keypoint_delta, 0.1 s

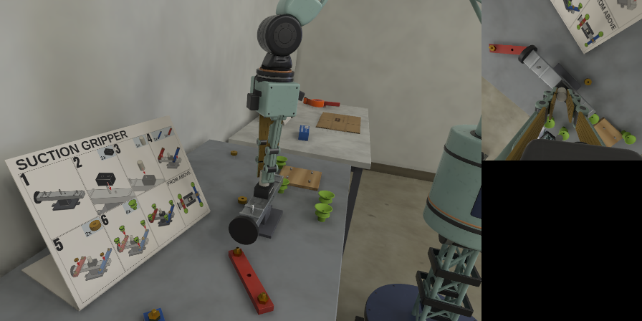R 88 344 770, 0 100 0, -29 0 96, 26. Base. Camera 500, 2 38 92, 100 -6 0

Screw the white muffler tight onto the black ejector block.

R500500500484500507516500492 B500500500
